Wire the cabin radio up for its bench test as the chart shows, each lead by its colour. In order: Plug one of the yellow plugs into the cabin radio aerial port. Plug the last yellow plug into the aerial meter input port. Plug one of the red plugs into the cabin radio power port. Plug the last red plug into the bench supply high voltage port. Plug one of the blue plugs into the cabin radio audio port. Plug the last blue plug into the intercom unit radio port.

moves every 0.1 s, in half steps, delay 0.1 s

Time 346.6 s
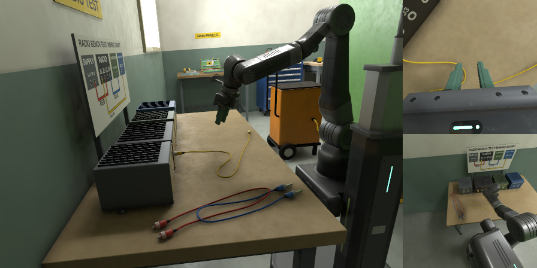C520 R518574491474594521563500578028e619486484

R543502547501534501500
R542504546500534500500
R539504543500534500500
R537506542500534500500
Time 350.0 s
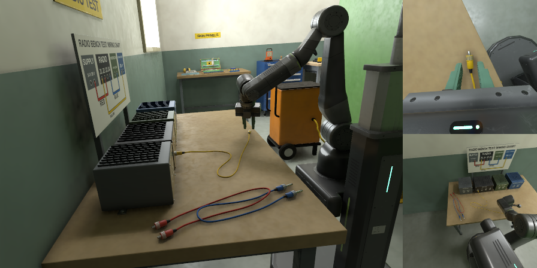C520 R555596532511594532595500470028e619486491

R501510501
R501510501
R503512500
R503512500
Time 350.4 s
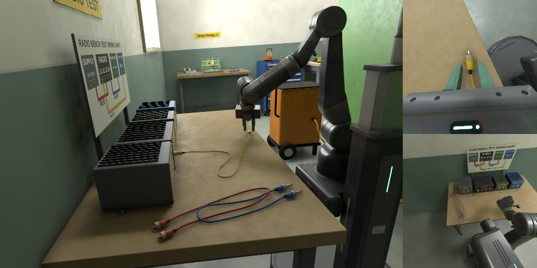C520 R555599532510594533596500471028e617486491

R503510500
R501508501
R501508501
R501506501
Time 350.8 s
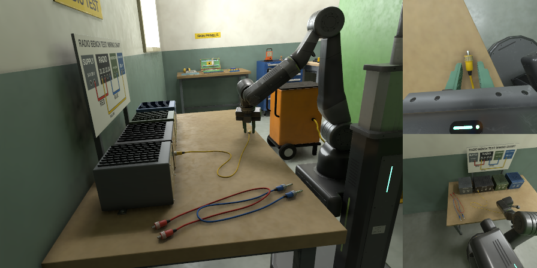C520 R555601532510594533596500471028e615486491

hold
R501502501
hold
R500502500
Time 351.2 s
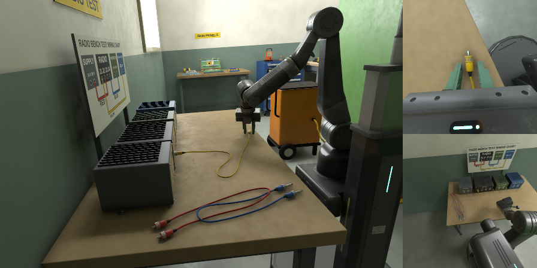C520 R555602532510594533596500471028e615487492

R501502499
hold
hold
R501500501500498500472
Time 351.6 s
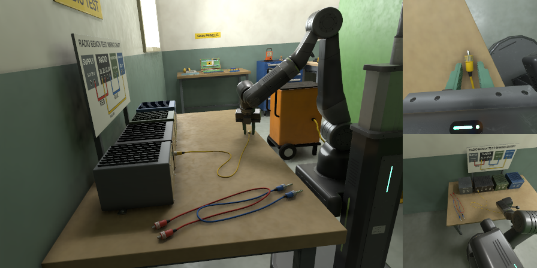C520 R555602532510594533596500471028e614487492

hold
R501498501500500500500
hold
R503500500
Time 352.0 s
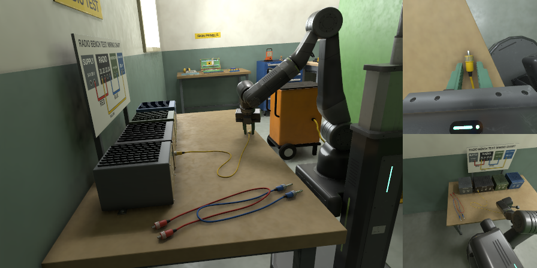C520 R555602532510594533596499471015e614487492

hold
hold
hold
hold
R500488503500498500500
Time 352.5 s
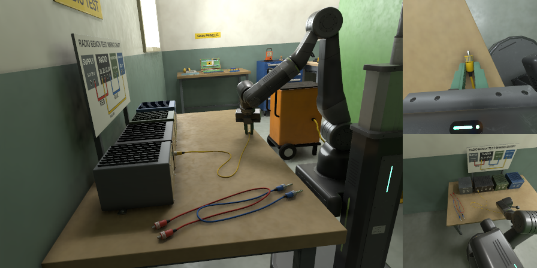C520 R555602532510594533596500471015e614487492

R499476504500496500500
R499460507500492500500
R496450510500486500500
R495446517500480500500
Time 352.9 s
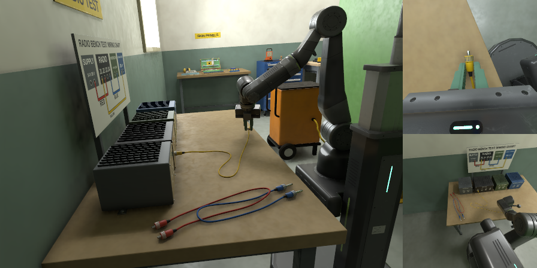C520 R554595533508594533597499477015e620486491

R490448524500474500500
R486458528500472500500
R478468531501470501500
R476476536501468501500
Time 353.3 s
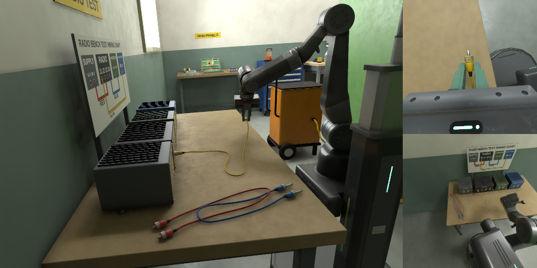C520 R551586538502594534600500495015e624485491

R477480539500468500500
R475484540500468500500
R474486539500468500500
R474488539500468500500
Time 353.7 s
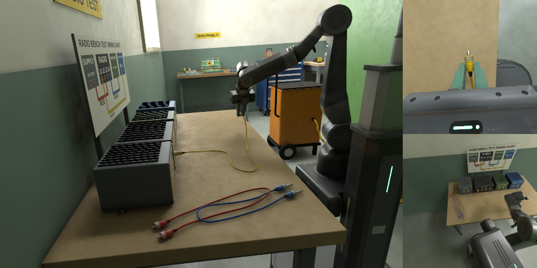C520 R545582547493594533598500522015e623485493

R474490539501468501500
R472492537501468501500
R472494534500468500500
R471498533500468500500
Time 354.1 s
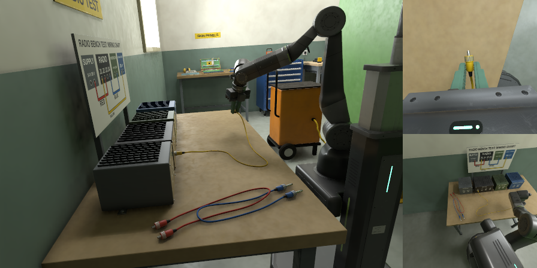C520 R539581554486594531591500542015e620486495

R469500532501468501500
R468500530500470500500
R466500529500470500500
R465502530500468500500
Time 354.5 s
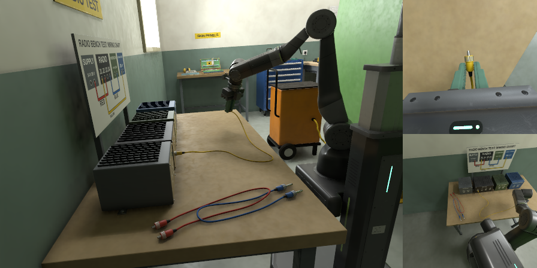C520 R531581562479594526576499564015e613487500

R465500530500468503500
R465500530500468503500
R465500527500468500500
R461500526500468500500
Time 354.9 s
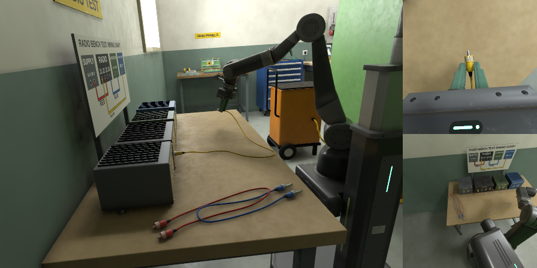C520 R524581568473594521561500579015e609489504

R458502523500468500500
R457502525501468501500
R454504525501468501500
R448506522500468500500
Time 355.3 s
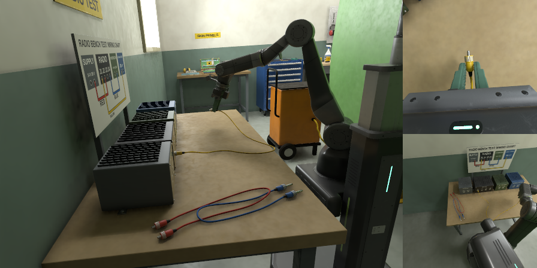C520 R514582573469594514540500592015e601493510

R445508519500468500500
R441508518500470500500
R435510515500472500500
R429514512500474500500
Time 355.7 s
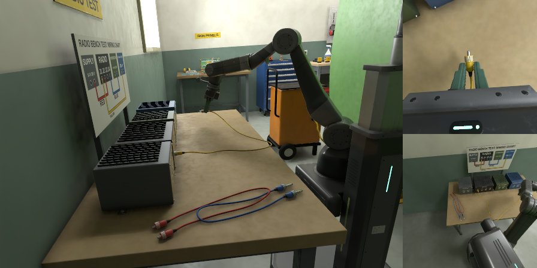C520 R501584577467594506518500598015e591499516

R429516509500476503500
R432518504500480503500
R435518501500482500500
R441518498500484500500
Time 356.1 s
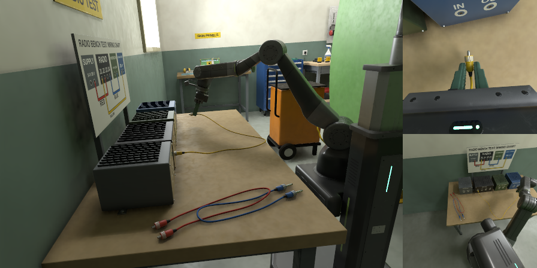C520 R486588579466594500501500600015e578509522

R449516498501488501500
R462510499501492501500
R476506499500494500500
R490502499
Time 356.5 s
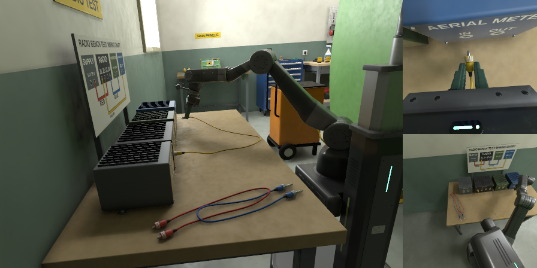C520 R475592579467594498492500600015e569519525

R499500499
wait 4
R501496496
hold
hold
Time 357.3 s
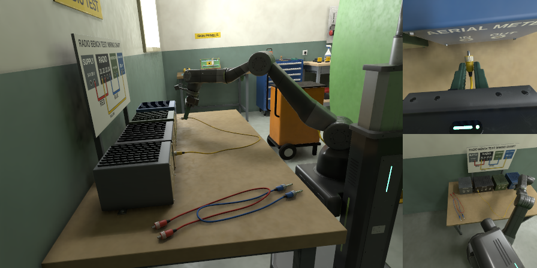C520 R474592578467594497492500600015e568520525

hold
R501496499
R497494497
R493494496
R491496497
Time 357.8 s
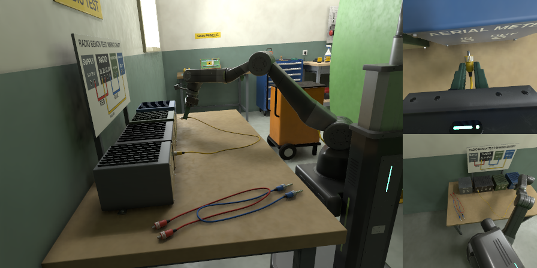C520 R474592578467594497492500600015e567520525

R491496497
R490496499
R491498497
R493500499
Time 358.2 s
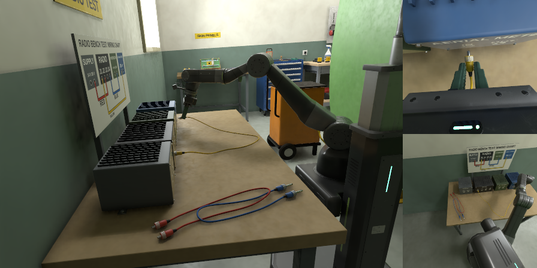C520 R471591578467594497492500600015e566522525

R494498497
R497496497
R497496497
R497498497
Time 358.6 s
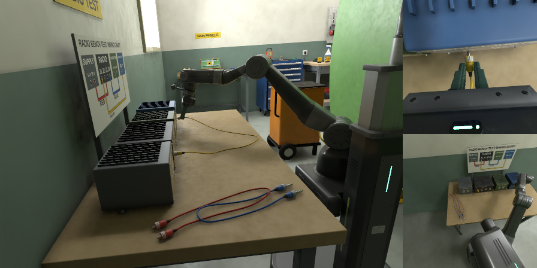C520 R470591578467594497492500600015e564524526

R497498497
R497498497
R496498499
R496498499
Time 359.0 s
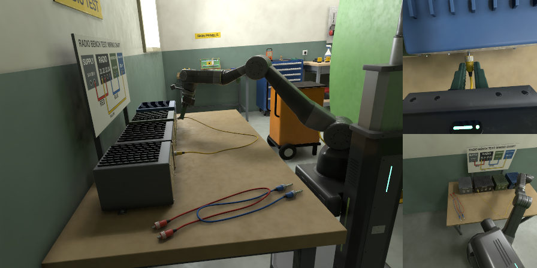C520 R469591578467594497492500600015e564524526

R496498499
R496498499
R494498497
hold
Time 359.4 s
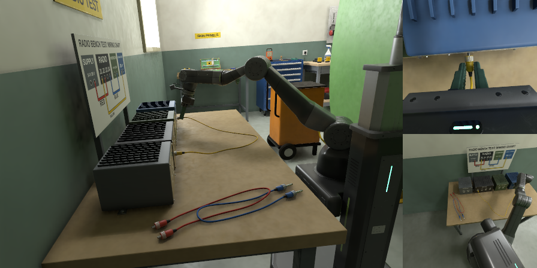C520 R469591578468595497492500600015e563525526

R494498497
R493498499
hold
R491498497
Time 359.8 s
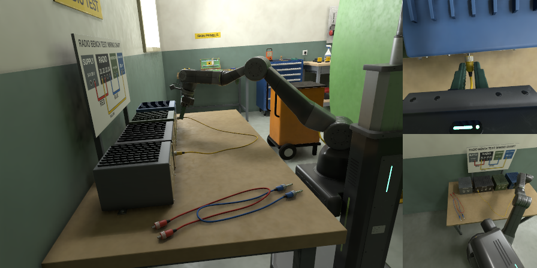C520 R469591578468595497492500600015e563526526

hold
R490498499
hold
hold
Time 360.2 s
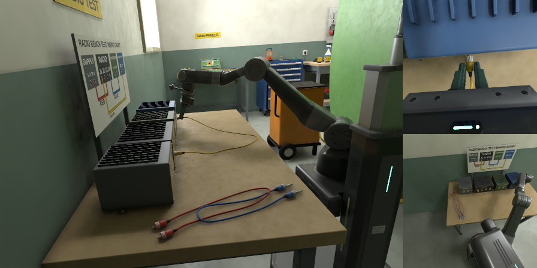C520 R468591578468595497491500600015e562526526

R493498499
hold
R493498499
R493498499
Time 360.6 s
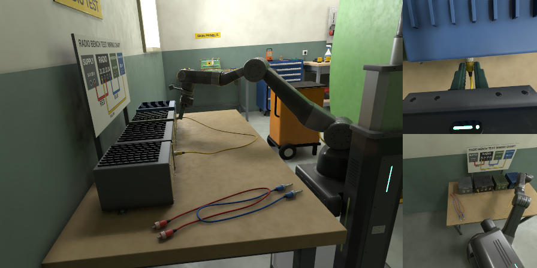C520 R467591578468595497492500600015e562527526

R491498497
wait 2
R496498499
R499498499
R501498499
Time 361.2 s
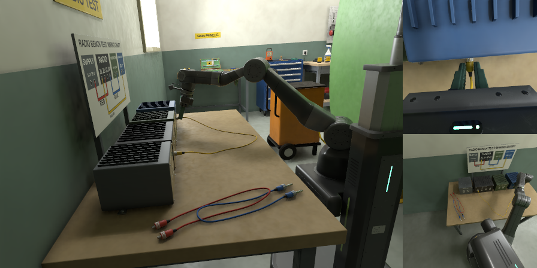C520 R467591578468595497492500600015e562526526

R504498499
hold
hold
hold
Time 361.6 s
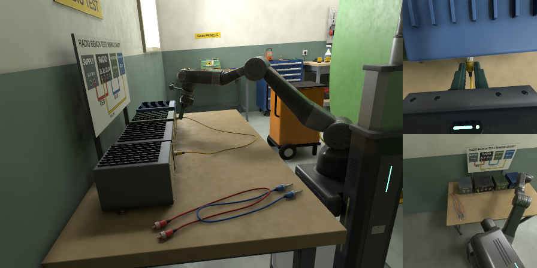C520 R467591578467594497492500600015e563525526

hold
hold
hold
R504498499
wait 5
R504496499500500500514
R504496499500500500513
hold
hold
hold
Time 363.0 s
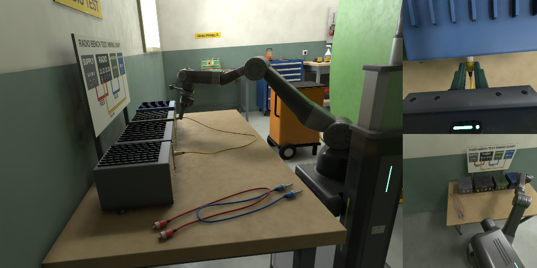C520 R468591578466594497492500600028e563525526

R501498499
hold
hold
hold
hold
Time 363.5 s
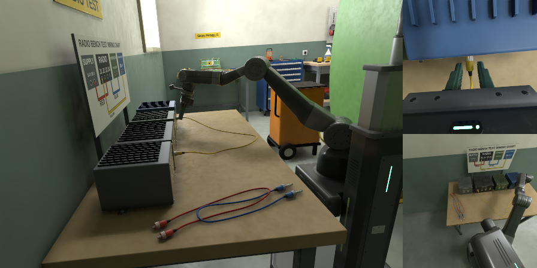C520 R468591578467594497492500600028e563525526

R507482498
R513466498
R524450498500498500500
R535442492
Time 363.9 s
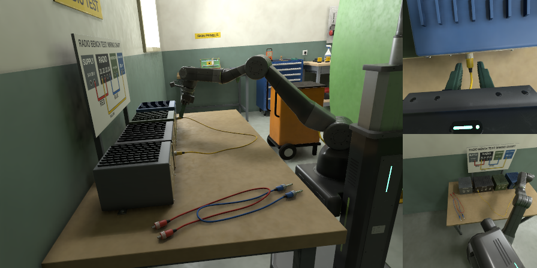C520 R470585578467594497491500600028e565522525

R549442470500498503500
R561450445
R561462428500498500500
R555474420
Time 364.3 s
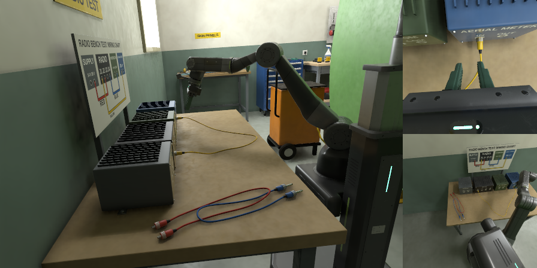C520 R482575568465594497490500599028e578508517

R544484412
R534490405500498500500
R527496401500496500500
R521498398499496499500
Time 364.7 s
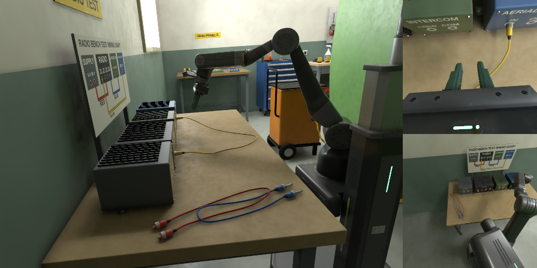C520 R489573548466594496488500599028e589498506

R518500398499496499500
R517502399
R518500401500496500500
R517498402500496500500
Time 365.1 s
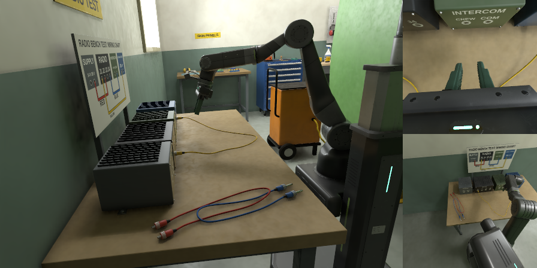C520 R492573529466594496487500599028e595494499

R514500402500496500500
R513502404500496500500
R514500402499496499500
R514498402499496499500
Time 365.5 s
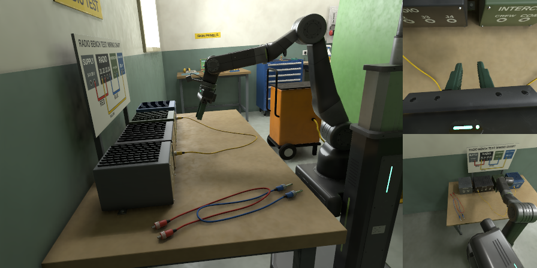C520 R495574508466594495484499599028e601491492

R513498401500496500500
R514500399499496501500
R513500398499494501500
R513498398
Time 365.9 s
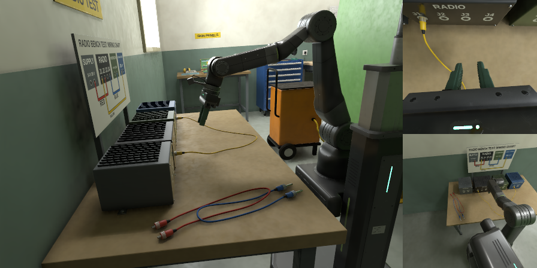C520 R498574483466594494480500598028e606489484

R514496397499494499500
R516498398499494499500
R514498402500494500500
R516498404
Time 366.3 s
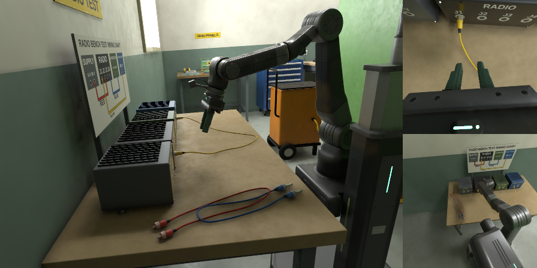C520 R501573463467594493477499597028e607489479

R513498404499494501500
R510500401497494500500
R510502401499494499500
R510502401500494500500
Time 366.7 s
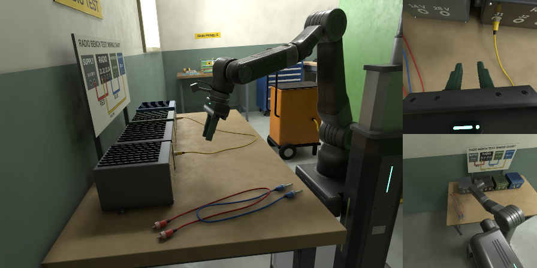C520 R503574439468594491473500596028e607490471

R510502401499494501500
R510502398499492501500
R508502399499492499500
R507504401499492499500
